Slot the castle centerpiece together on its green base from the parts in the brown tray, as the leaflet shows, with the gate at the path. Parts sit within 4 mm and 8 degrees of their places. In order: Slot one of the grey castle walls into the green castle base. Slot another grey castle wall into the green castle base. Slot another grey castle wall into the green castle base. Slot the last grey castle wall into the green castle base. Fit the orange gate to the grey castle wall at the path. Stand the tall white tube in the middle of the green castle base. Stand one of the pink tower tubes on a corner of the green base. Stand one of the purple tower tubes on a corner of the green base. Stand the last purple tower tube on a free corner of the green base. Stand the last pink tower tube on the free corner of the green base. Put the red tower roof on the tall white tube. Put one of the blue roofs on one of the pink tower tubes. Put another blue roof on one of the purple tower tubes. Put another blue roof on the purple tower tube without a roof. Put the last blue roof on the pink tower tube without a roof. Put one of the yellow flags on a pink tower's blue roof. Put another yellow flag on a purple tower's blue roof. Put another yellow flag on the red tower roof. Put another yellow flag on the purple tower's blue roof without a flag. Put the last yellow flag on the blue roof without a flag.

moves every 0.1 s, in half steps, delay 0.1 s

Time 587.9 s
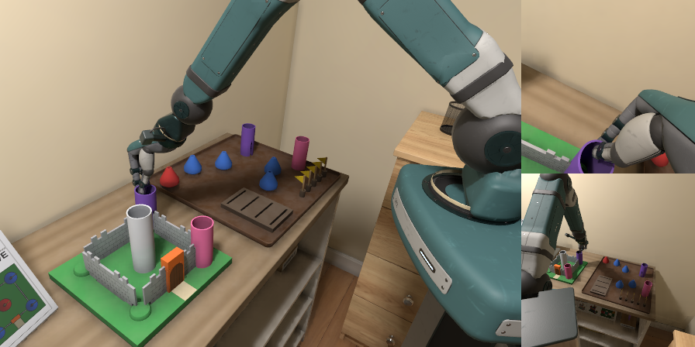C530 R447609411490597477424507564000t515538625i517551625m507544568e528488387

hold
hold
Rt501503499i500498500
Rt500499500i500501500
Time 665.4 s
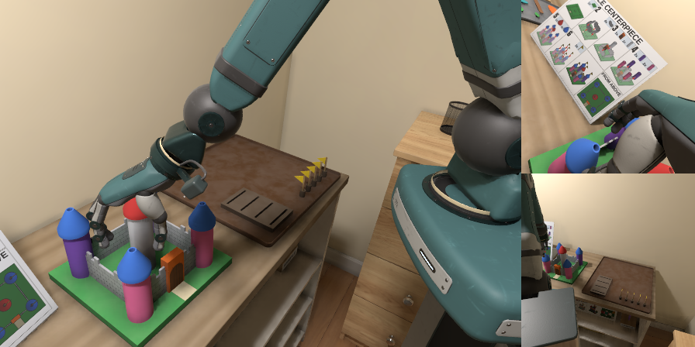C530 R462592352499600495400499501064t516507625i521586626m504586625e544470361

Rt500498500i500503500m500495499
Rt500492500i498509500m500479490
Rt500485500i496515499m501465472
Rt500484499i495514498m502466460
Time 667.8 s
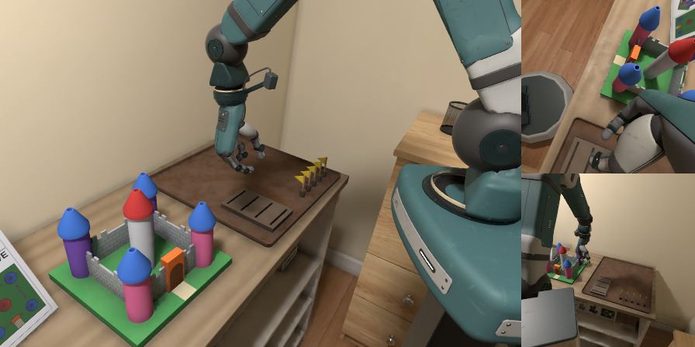C530 R511590418561573530451564441011t515528624i516565625m506543574e545475392

R569558600461478479500t500501500
R569556600456480485500
R568556598453482491500
R564552593454486496500
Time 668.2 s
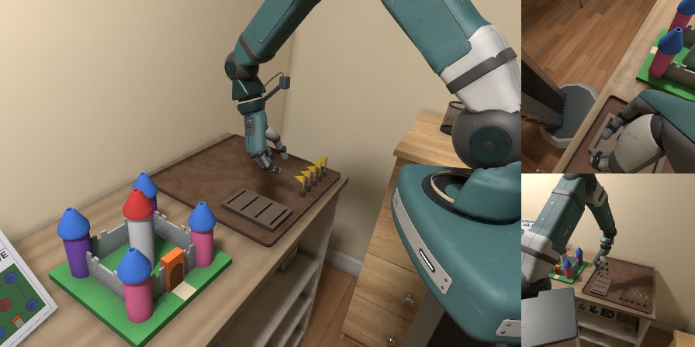C530 R527602440567572518470548418011t515528624i516565625m506543574e543492414

R556548582459490501500
R545544565465492502500
R532538546473494504500
R514524525486496501500
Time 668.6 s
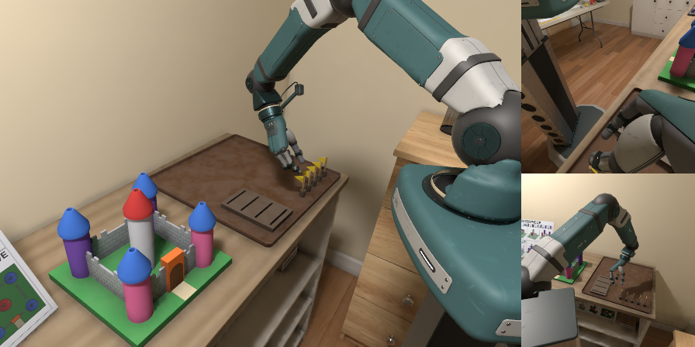C530 R538610455566575503475525406011t515528624i516565625m506543574e546506427

hold
hold
R497500496
R498504499
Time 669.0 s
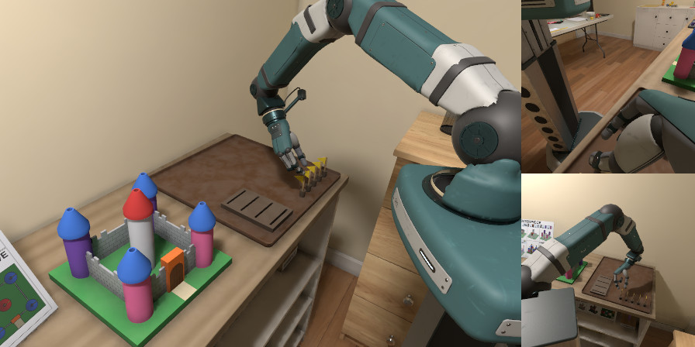C530 R540613458565576499477518405011t515528624i516565625m506543574e546512431

R500518500
R498532499
R500540500
R500536500499498502500
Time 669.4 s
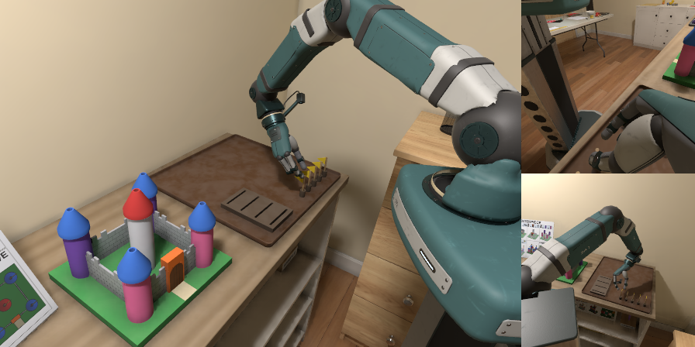C530 R540617458565576499477518405011t515528624i516565625m506543574e546514431

R500524500
R500512500
hold
hold
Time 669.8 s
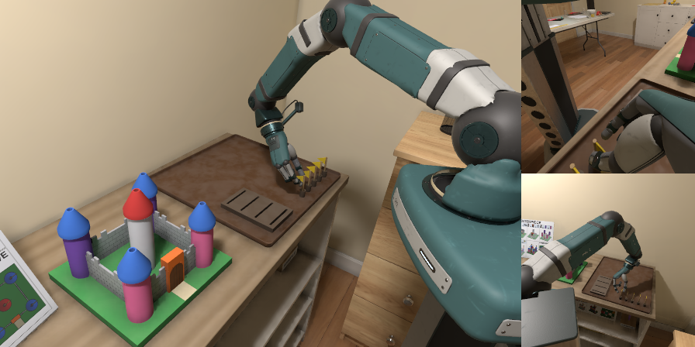C530 R540622458565576499477518404011t515528624i516565625m506543574e545518433

Rt500505500i500495500
hold
Rt500505500i500495500
Rt500505500i501495500
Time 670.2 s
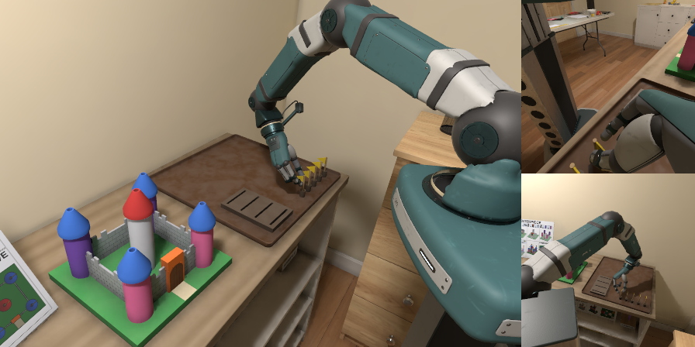C530 R540622458565576499477518404005t516532624i516561626m506543574e545518433

Ri501495500
Rt499504500i500494500
Rt499505500i500494500
Rt500505500i501494500
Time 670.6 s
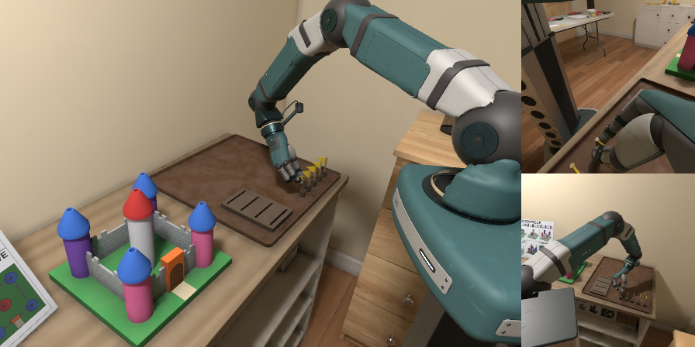C530 R540622458565576499477518404000t515537624i516556626m506543574e545518433

R500498500t500505500
R500490500t501503499i501495499
R499480497m500500498
R498472495m500500497
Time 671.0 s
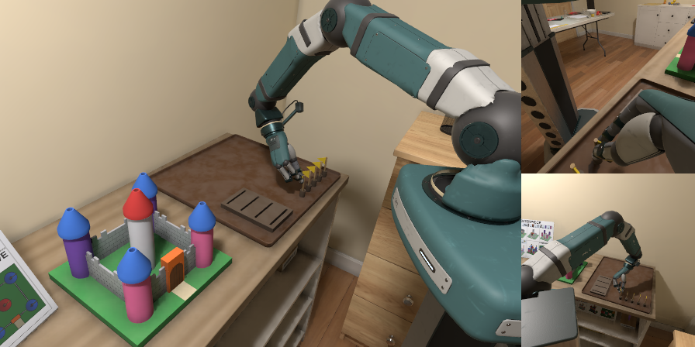C530 R540621458565576499477518404000t515539625i517553626m506543574e545518432

R498464495i500497499m500500497
R498454495500500500500m500500497
R500450496
R499466497500500500500
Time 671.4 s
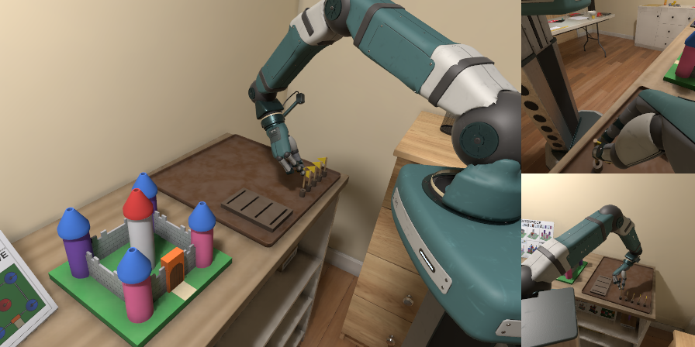C530 R539613457565576500478518404000t515538625i517551625m506543570e546509430

hold
hold
R500500500
R497496496503502499500
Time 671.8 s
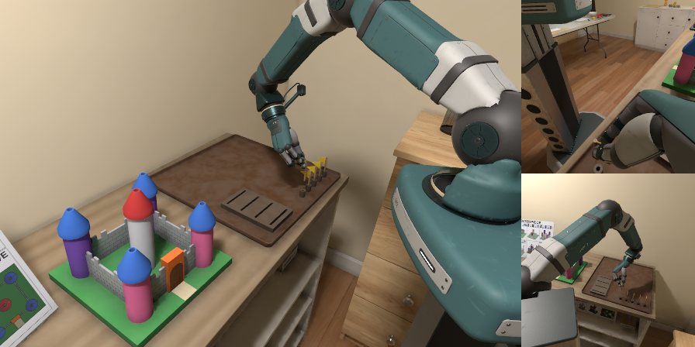C530 R539610456565576500478518404000t515538625i517551625m506543569e546508429

R483484477516506495500
R465472454530512491500
R451462431543520491500
R443458420549526492500
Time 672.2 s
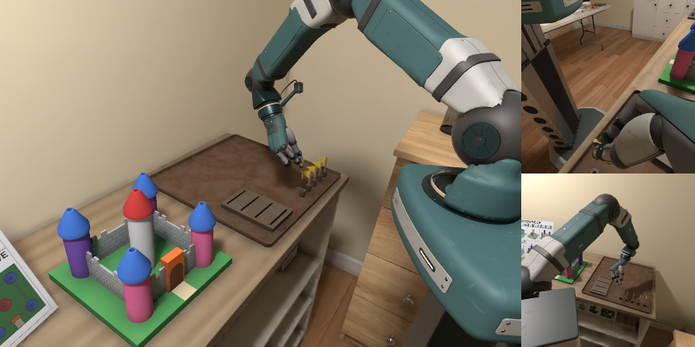C530 R536607452567574505474529408000t515538625i517551625m506543569e545502424

R440454413553532499500
R438454412553538503500
R439454411549542510500
R438456412545544517500
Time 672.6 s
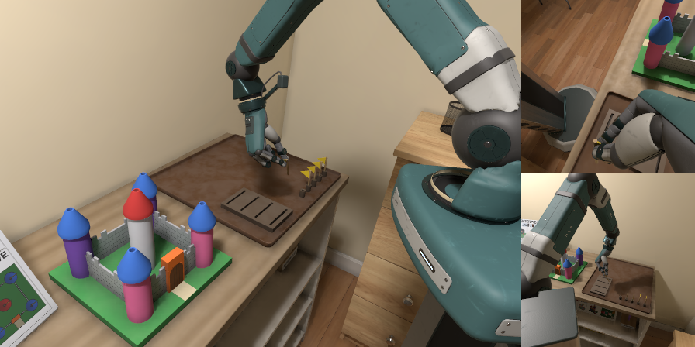C530 R520596431572568516454563437000t515538625i517551625m506543569e543480400

R439458415541546522500
R439460415533548527500
R439462415529550531500
R437464414522552535500
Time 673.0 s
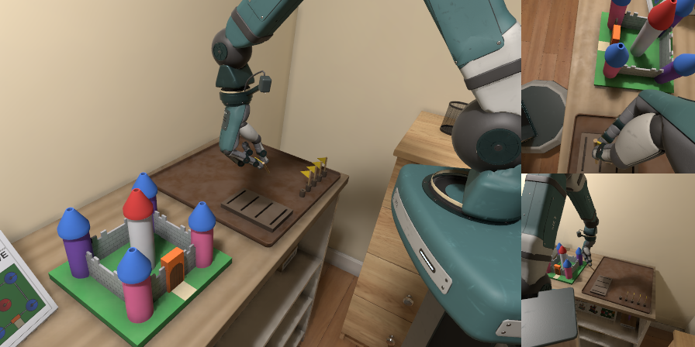C530 R507588412565575513429566475000t515538625i517551625m506543569e550469384

R435468413514554537500
R436472412508554540500
R437474410502554544500
R436474407493552546500
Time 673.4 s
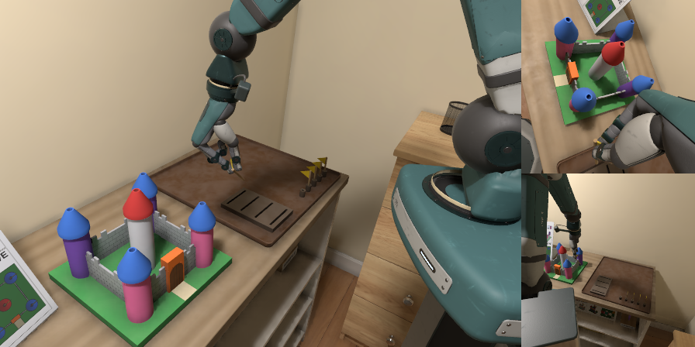C530 R494583396548588501413548507000t515538625i517551625m506543569e557464375

R436476407484552546500
R436480407477550547500
R436488407471548546500
R440494409465544545500
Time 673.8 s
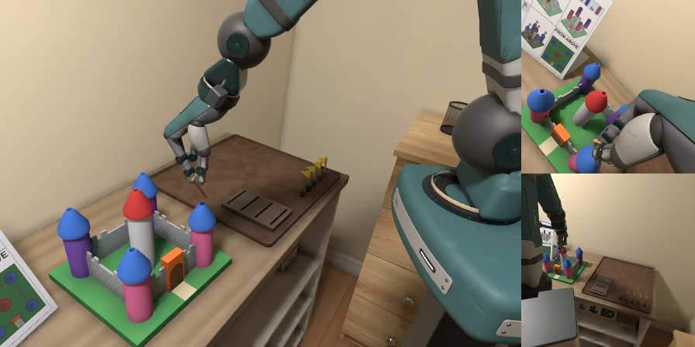C530 R480578377514597481410521538000t515538625i517551625m506543569e563461368

R444500414462540541500
R450504424462534537500
R462512444467524528500
R475518462476516519500
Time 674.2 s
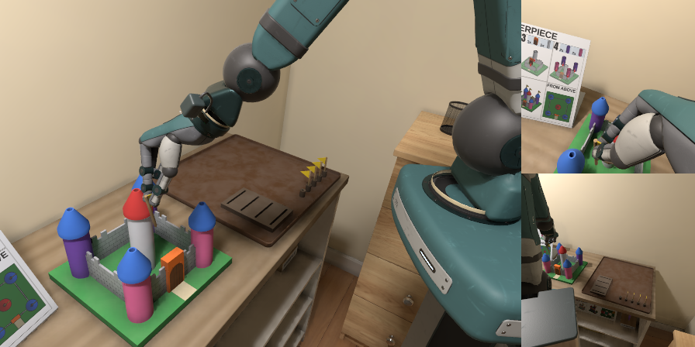C530 R467577359478588458420508559000t515538625i517551625m506543569e559462365

R485516481488508510500
R495508493
hold
hold
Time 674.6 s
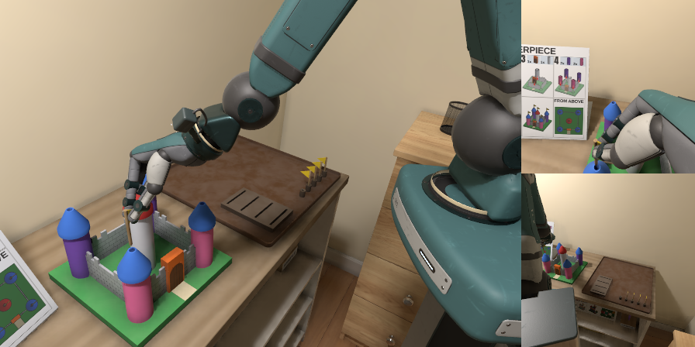C530 R463580354468581451424508564000t515538625i517551625m506543569e554464363

R501506498
R501512498501498503500
R503516499
R502516501
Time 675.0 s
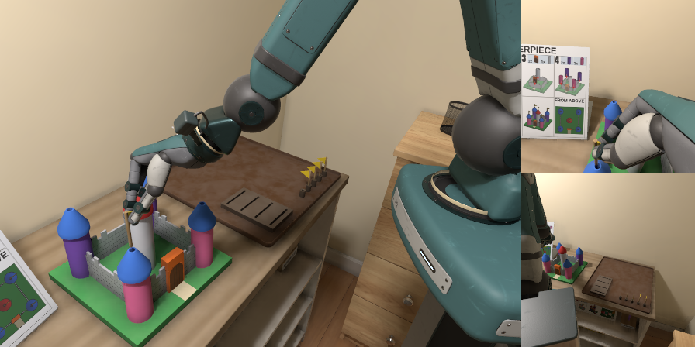C530 R463581354467581451423507564000t515538625i517551625m506543569e553465363

R500516500
R500518500
R499522502
R501522503
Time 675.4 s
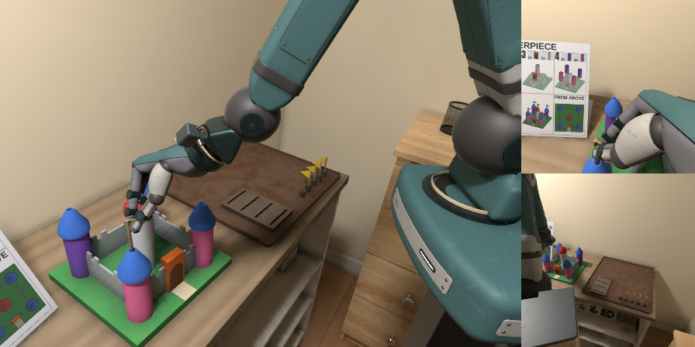C530 R463585354467581451423507564000t515538625i517551625m506543569e549467363

R501514503
hold
R500500500
hold
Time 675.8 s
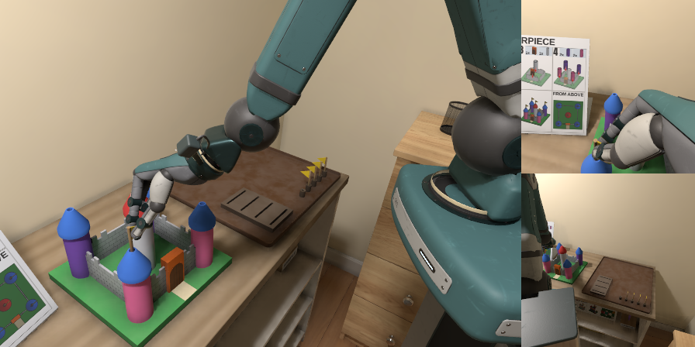C530 R464587354467581451423507564000t515538625i517551625m506543569e547468363

Ri500499500
Rt500501500
Rt500499500i500501500
Rt500496500i500502500
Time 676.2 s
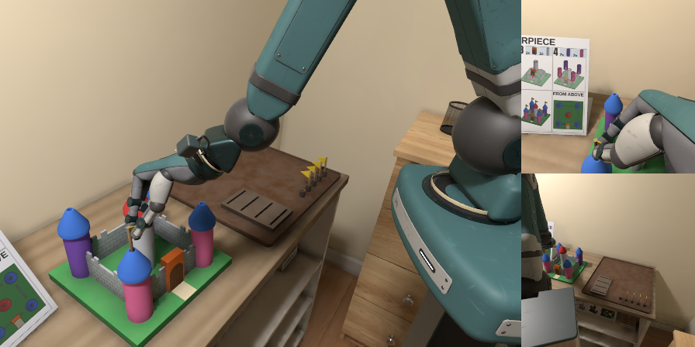C530 R463587354467581451423507564000t515537625i517552626m506543569e547468363

Rt500495500i499505501
Rt500492499i498511500m500500502
Rt500497500i499508500m500500503
hold
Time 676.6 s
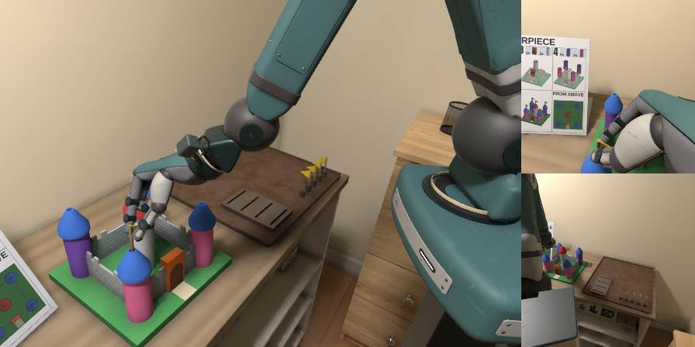C530 R463587354467581451423507564005t515531625i516559626m506543571e547468363

Rt500502500m500500502
Rm500500502
hold
hold
R500480500
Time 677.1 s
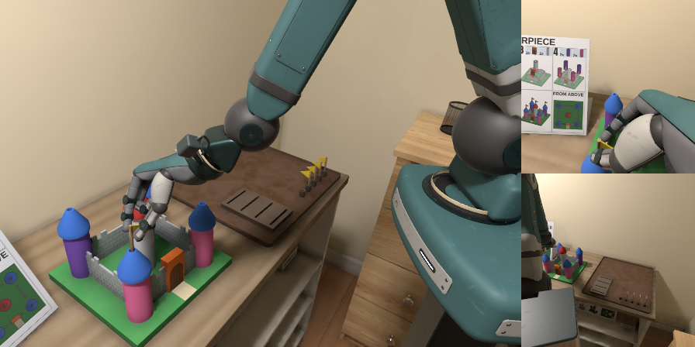C530 R463587354467581451423507564005t515532625i515562626m506543574e547468363

R503462504503498499500t500496500i500504500
R514452516511494492500
R524458536522486484500
R539474559534474475500
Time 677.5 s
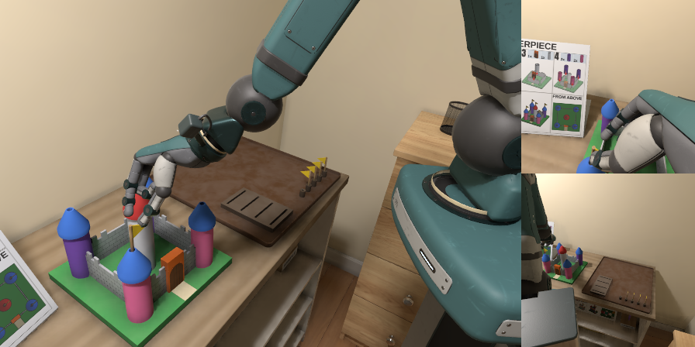C530 R466579357474586456420506560010t515529625i516565626m506543574e557463364

R552494580543464466500
R560504591542458459500
R563510595540454455500
R564514597533450454500
